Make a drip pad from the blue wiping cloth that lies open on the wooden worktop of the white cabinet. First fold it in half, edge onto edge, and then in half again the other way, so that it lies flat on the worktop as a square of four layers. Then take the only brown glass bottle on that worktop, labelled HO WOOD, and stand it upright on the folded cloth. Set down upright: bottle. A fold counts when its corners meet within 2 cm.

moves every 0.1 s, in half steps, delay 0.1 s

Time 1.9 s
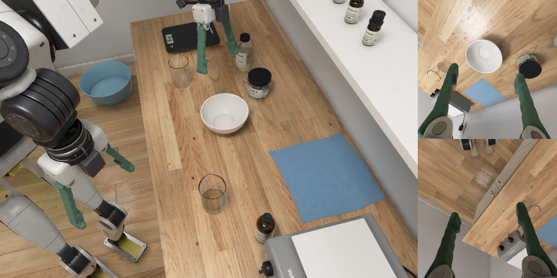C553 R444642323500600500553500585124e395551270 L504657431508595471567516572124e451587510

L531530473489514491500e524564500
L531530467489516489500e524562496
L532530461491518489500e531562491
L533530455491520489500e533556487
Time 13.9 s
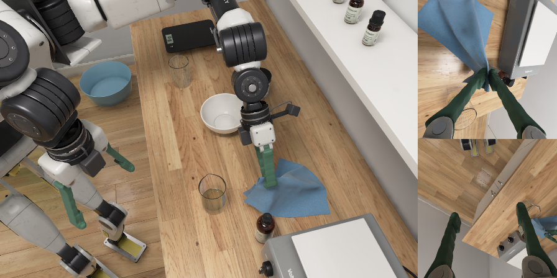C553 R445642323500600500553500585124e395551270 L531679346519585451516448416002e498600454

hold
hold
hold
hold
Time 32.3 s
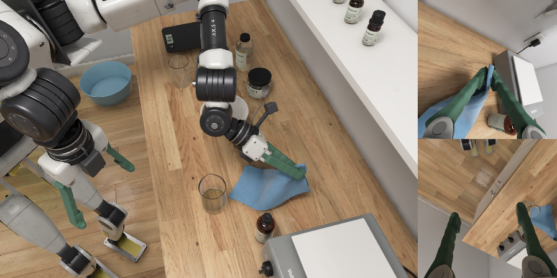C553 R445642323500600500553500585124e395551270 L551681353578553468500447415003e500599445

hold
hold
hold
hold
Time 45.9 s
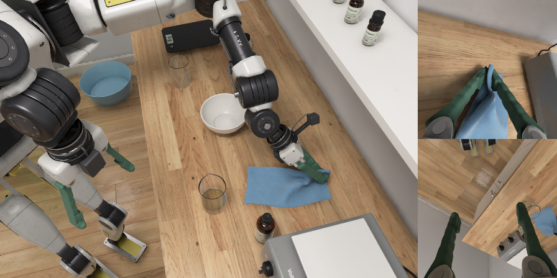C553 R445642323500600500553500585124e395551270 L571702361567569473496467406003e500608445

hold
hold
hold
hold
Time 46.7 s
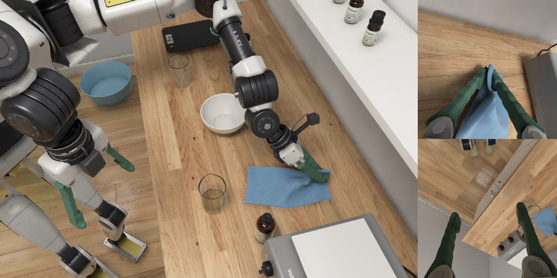C553 R445642323500600500553500585124e395551270 L571702361567569473496467406003e500608445

hold
hold
hold
hold
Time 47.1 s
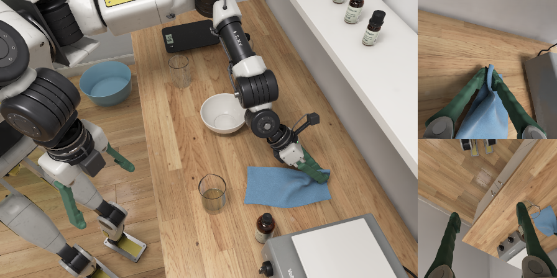C553 R445642323500600500553500585124e395551270 L571702361567569473496467406003e500608445

hold
hold
hold
hold
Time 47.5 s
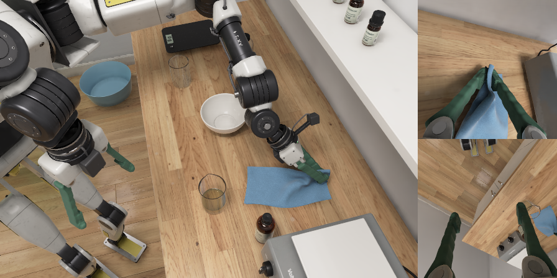C553 R445642323500600500553500585124e395551270 L571702361567569473496467406003e500608445

hold
hold
L500500500500502500515
hold
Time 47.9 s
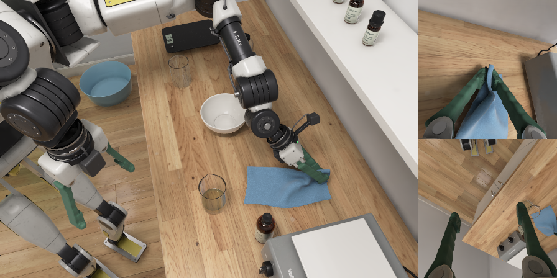C553 R445642323500600500553500585124e395551270 L571702361567569473496467406003e500608446

hold
L500498498
hold
hold
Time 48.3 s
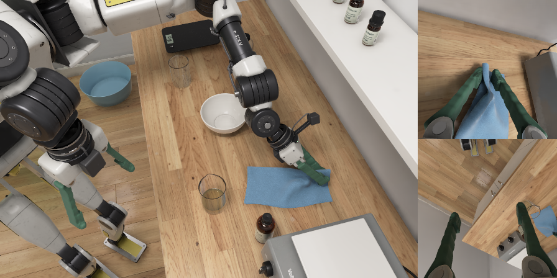C553 R445642323500600500553500585124e395551270 L571702361567569473496467406018e500608446

L500500500500500500512
hold
L500498500
L498488502
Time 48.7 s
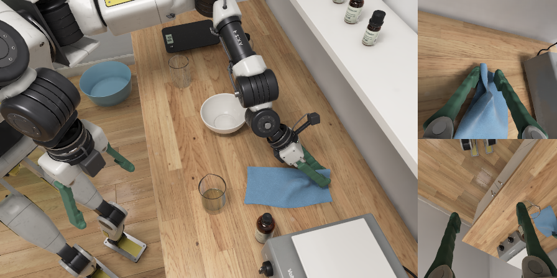C553 R445642323500600500553500585124e395551270 L571702361567569473496467406030e500608446

L496478504
L494468503
L494460501500500500520
L490454503504502500500
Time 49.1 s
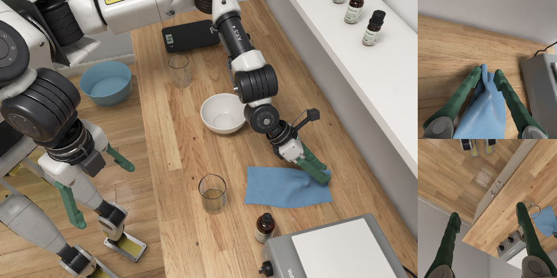C553 R445642323500600500553500585124e395551270 L570696362567569473495467406030e500605448

L481450504508508501500
L478460502516526502500e492464519
L476476500526544501500e492462517
L474486497532552501500
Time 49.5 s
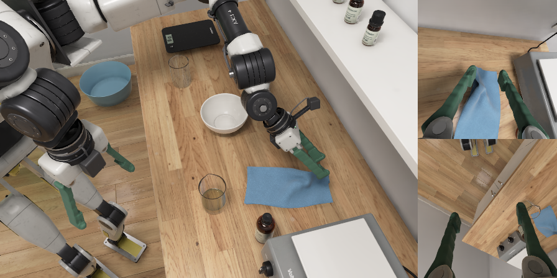C553 R444642323500600500553500585124e395551270 L566687362563572470482476405050e498598452

L468492495534554501500
L468492495534554501500
L468494497534554501500
L468496497534556501500e501488486
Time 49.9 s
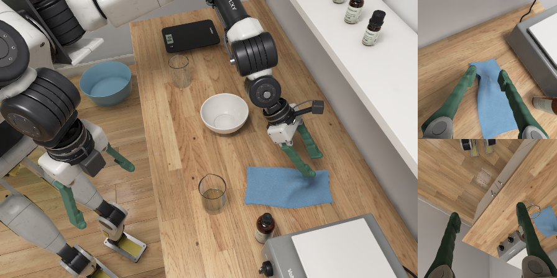C553 R445642323500600500553500585124e395551270 L560685361551579467449497414050e497593452

L470502497536556502500
L472504497534554501500
L472502499534554499500e503484468
L472504501534554499500e506494460
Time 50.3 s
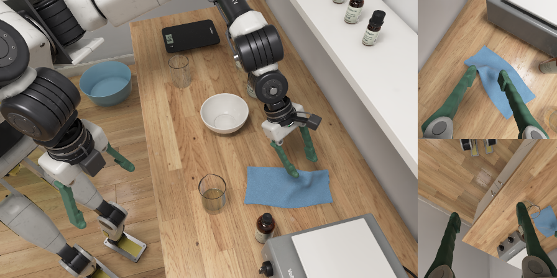C553 R445642323500600500553500585124e395551270 L553685361537588470418515445050e497590448

L472506499534554501500e505488452
L474510499532550501500e501478448
L478506500528542501500
L486504501518526502500
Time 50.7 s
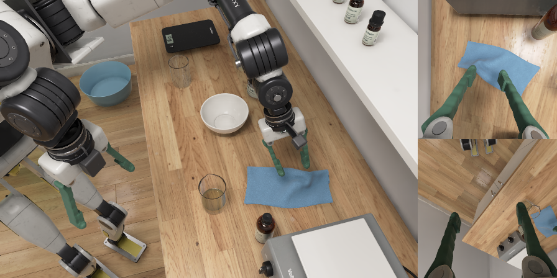C553 R445642323500600500553500585124e395551270 L547686361526595482403525492050e498585436

hold
L500502502
L500502502500500500500
hold
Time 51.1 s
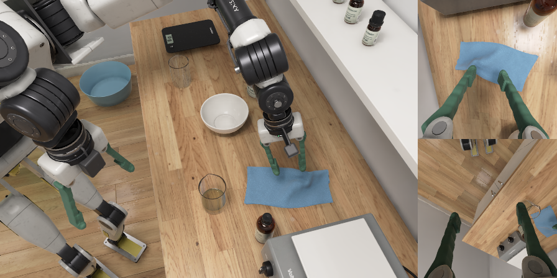C553 R445642323500600500553500585124e395551270 L546687361524596485403524500050e498585435

L501510492500502504500
L502524484499502510500
L502542480498504516500
L500554480496508522500
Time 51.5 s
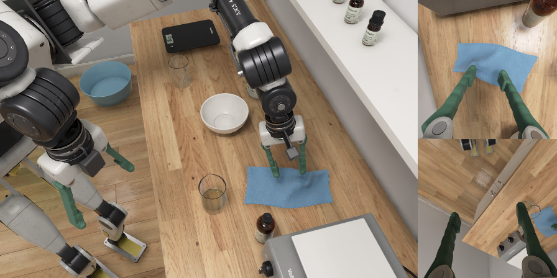C553 R444642323500600500553500585124e395551270 L546690359519597484402519502050e499588430

L499556486496506522500
L500550496498502520500
L500540498499500514500
L498532498499500510500
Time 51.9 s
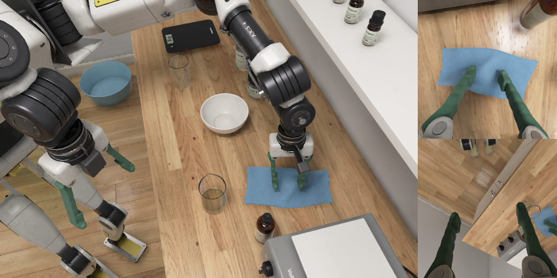C553 R445642323500600500553500585124e395551270 L546702356502598482400503505050e501597424

L498522498
L500510500
hold
hold
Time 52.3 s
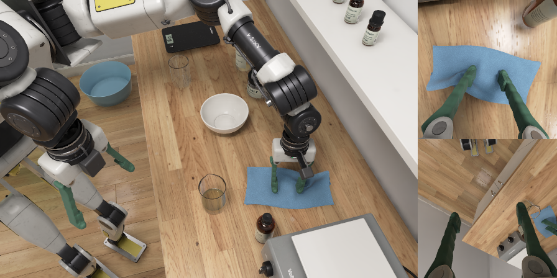C553 R444642323500600500553500585124e395551270 L546705356499598482400500505050e501599422

hold
hold
L500492500
L502482500
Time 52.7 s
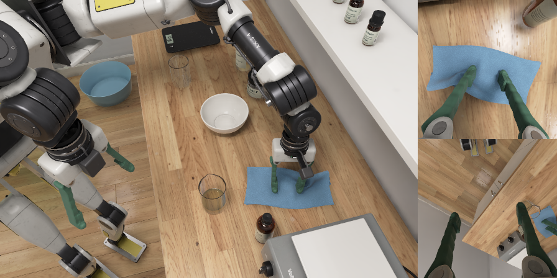C553 R444642323500600500553500585124e395551270 L546705356499598482400500505050e501598422

L504478500500504500500
L504482502502508500500
L506494501e501504490
L508508499e503518492
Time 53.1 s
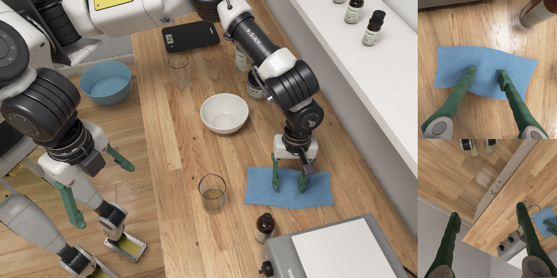C553 R444642323500600500553500585124e395551270 L546701356499598482400500508050e501596422

L506520501
L504524500
L500516500
hold
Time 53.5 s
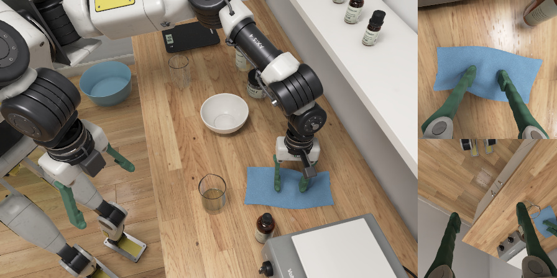C553 R445642323500600500553500585124e395551270 L547705356498598483400500508050e501600420

hold
hold
hold
hold
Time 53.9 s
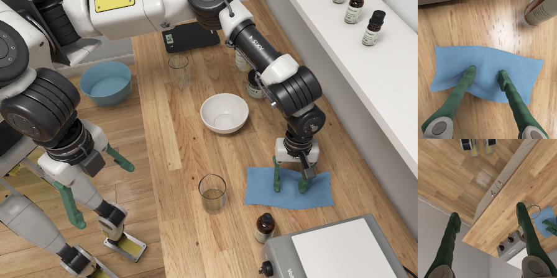C553 R444642323500600500553500585124e395551270 L547705356499598483400500508050e501600420

L500504500
hold
L500506500
L500506500500500502490
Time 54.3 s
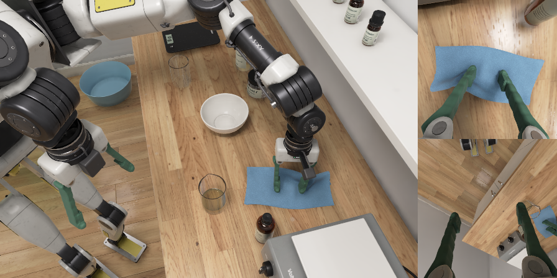C553 R444642323500600500553500585124e395551270 L547705356499598483400500508050e501600420

hold
L502506502500500500490
L500508504500500500490
L499506506500500500490
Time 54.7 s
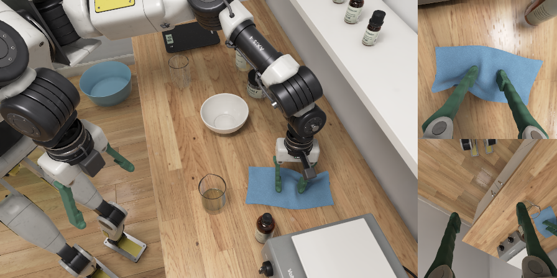C553 R444642323500600500553500585124e395551270 L547705356498598482400500508040e501601420

L499506506500500500490
L501506506500500500490
L501506506500500502490
L500506504500500502490
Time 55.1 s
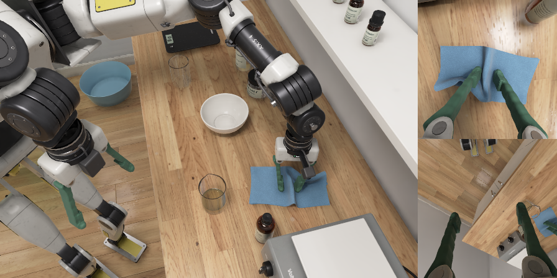C553 R444642323500600500553500585124e395551270 L547706357499598482400500508022e501601421

L500506504500500500490
L501506506500500500494
L500504504500500500495
L500504502
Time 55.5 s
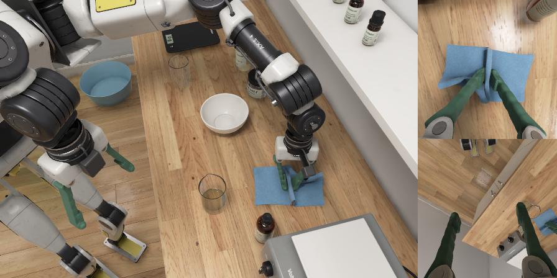C553 R444642323500600500553500585124e395551270 L548706358498598482400500508004e501601422

hold
hold
L504484500499500490500
L510464499498500480500
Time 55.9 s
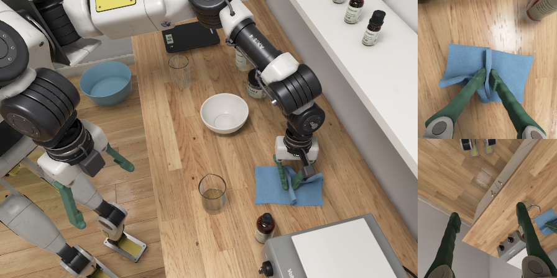C553 R444642323500600500553500585124e395551270 L548706358499598482400501508003e501600424

L516448500497500472500
L520444502499500468500
L530446499499500470500
L539452496497500472500
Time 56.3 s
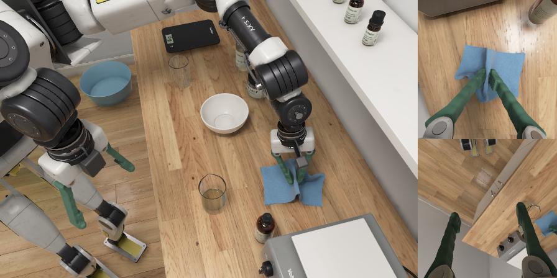C553 R444642323500600500553500585124e395551270 L551696358518596481402520508003e500594431

L547454495497500472500
L553452495497500472500
L555454493499500472500
L555460493499500474500
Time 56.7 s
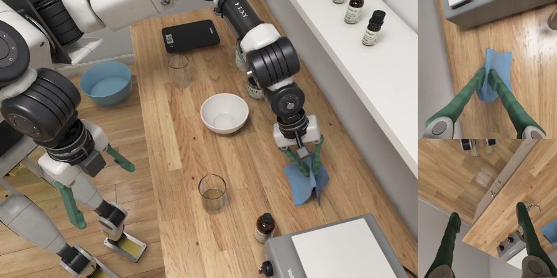C553 R445642323500600500553500585124e395551270 L561686357538590479409541508003e499590435

L549466495498500478500
L538474498498500484500
L522486498499500490500
hold
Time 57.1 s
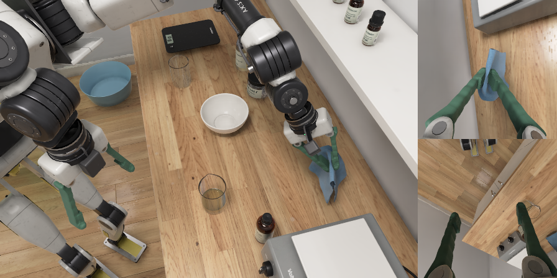C553 R445642323500600500553500585124e395551270 L572677356553582478417556507003e499588435

hold
hold
hold
hold
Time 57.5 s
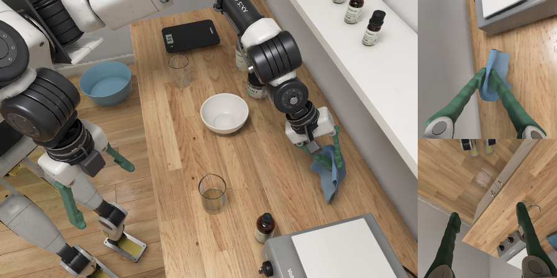C553 R444642323500600500553500585124e395551270 L572677356554581478418557507003e499588435

hold
hold
hold
hold
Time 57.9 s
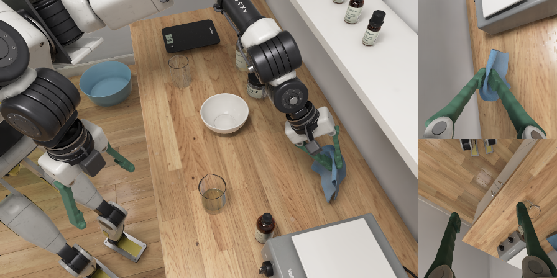C553 R445642323500600500553500585124e395551270 L572677356554581478418557507003e499588435

hold
hold
hold
hold
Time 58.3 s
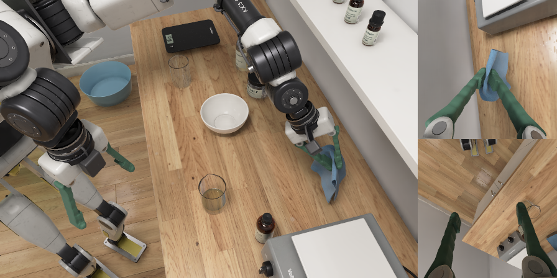C553 R445642323500600500553500585124e395551270 L572677356554581478418557507003e499588435

hold
hold
hold
hold
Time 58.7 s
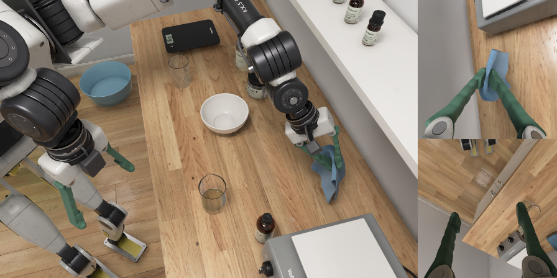C553 R445642323500600500553500585124e395551270 L572677356554581478418557507003e499588435

hold
hold
hold
hold
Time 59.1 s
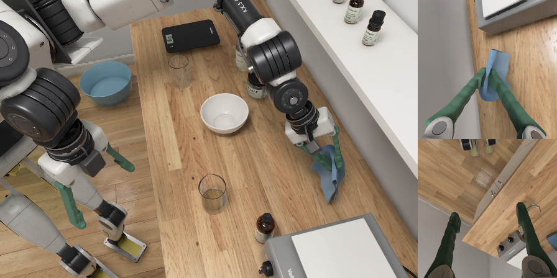C553 R445642323500600500553500585124e395551270 L572677356554581478418557507003e499588435

hold
hold
hold
hold
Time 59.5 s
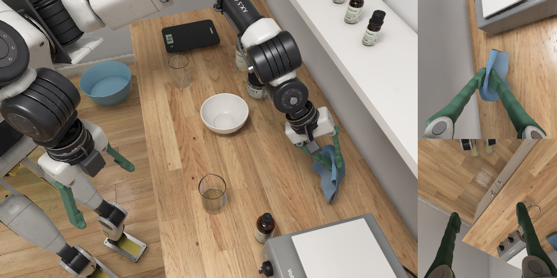C553 R445642323500600500553500585124e395551270 L572677356554581478418557507003e499588435

hold
hold
hold
hold
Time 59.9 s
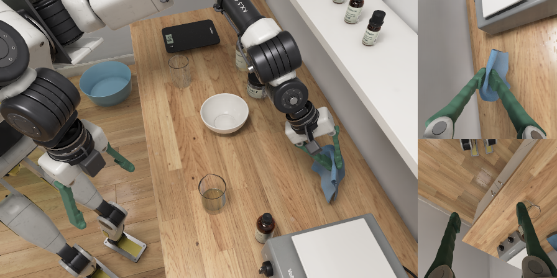C553 R445642323500600500553500585124e395551270 L572677356554581478418557507003e499588435

hold
hold
hold
hold
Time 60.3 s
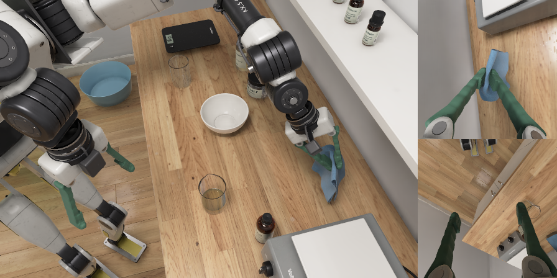C553 R445642323500600500553500585124e395551270 L572677356554581478418557507003e499588435

hold
hold
hold
hold
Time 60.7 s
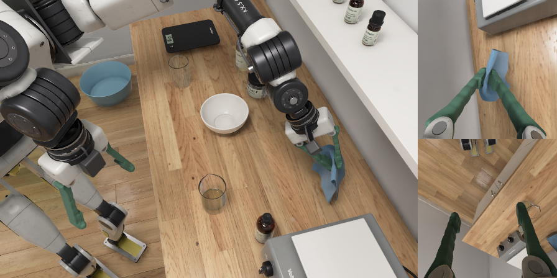C553 R445642323500600500553500585124e395551270 L572677356554581478418557507003e499588435

hold
hold
hold
hold
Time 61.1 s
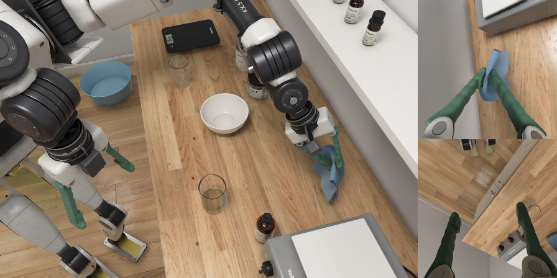C553 R445642323500600500553500585124e395551270 L572677356554581478418557507003e499588435

hold
hold
hold
hold
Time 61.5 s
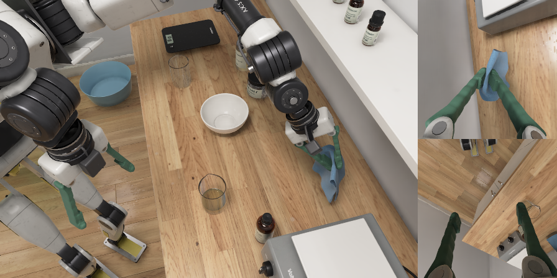C553 R445642323500600500553500585124e395551270 L572677356554581478418557507003e499588435

hold
hold
hold
hold
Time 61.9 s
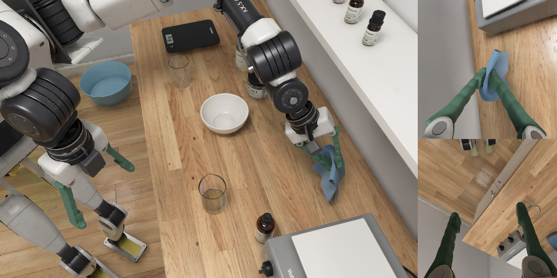C553 R445642323500600500553500585124e395551270 L572677356554581478418557507003e499588435

hold
hold
hold
hold
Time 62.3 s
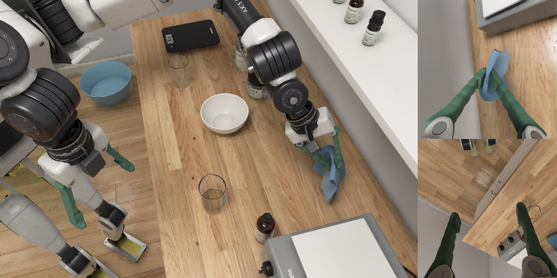C553 R445642323500600500553500585124e395551270 L572677356554581478418557507003e499588435

hold
hold
hold
hold
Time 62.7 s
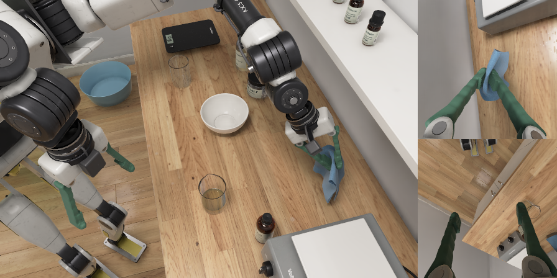C553 R445642323500600500553500585124e395551270 L572677356554581478418557507003e499588435

hold
hold
hold
hold
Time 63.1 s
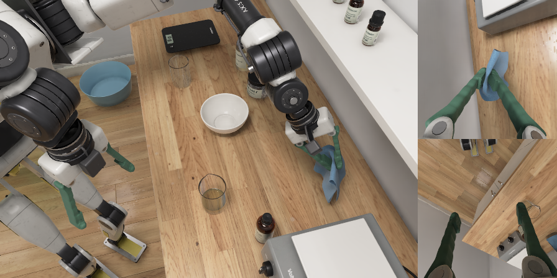C553 R445642323500600500553500585124e395551270 L572677356554581478418557507003e499588435

hold
hold
hold
hold
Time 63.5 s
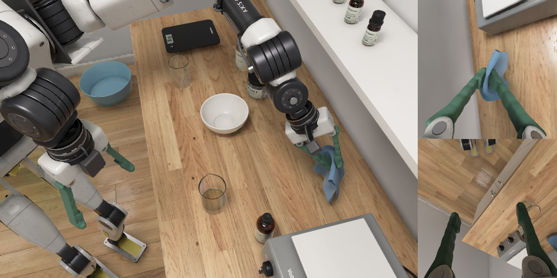C553 R445642323500600500553500585124e395551270 L572677356554581478418557507003e499588435

hold
hold
hold
hold
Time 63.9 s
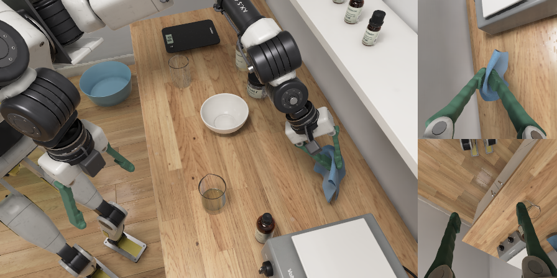C553 R445642323500600500553500585124e395551270 L572677356554581478418557507003e499588435

hold
hold
hold
hold
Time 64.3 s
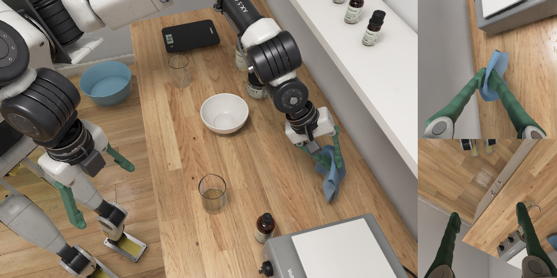C553 R445642323500600500553500585124e395551270 L572677356554581478418557507003e499588435

hold
hold
hold
hold
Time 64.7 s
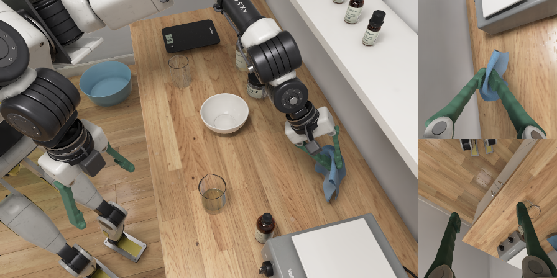C553 R445642323500600500553500585124e395551270 L572677356554581478418557507003e499588435

hold
hold
hold
hold
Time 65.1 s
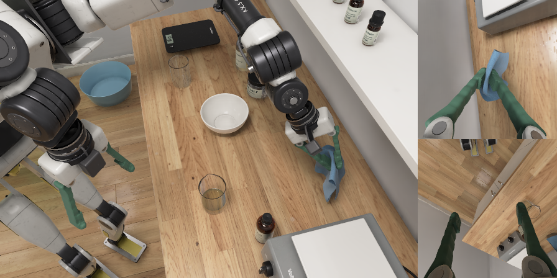C553 R445642323500600500553500585124e395551270 L572677356554581478418557507003e499588435

hold
hold
hold
hold
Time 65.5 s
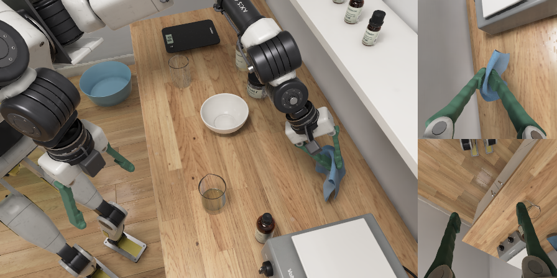C553 R445642323500600500553500585124e395551270 L572677356554581478418557507003e499588435

hold
hold
hold
hold
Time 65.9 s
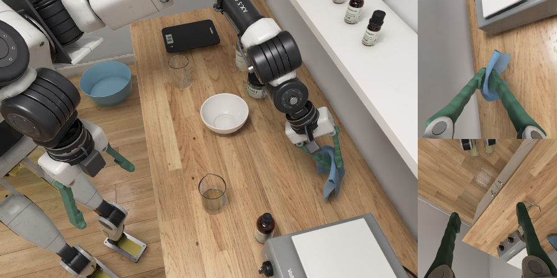C553 R445642323500600500553500585124e395551270 L572677356554581478418557507003e499588435

hold
hold
L498500500500502500500
L490500501500514500500
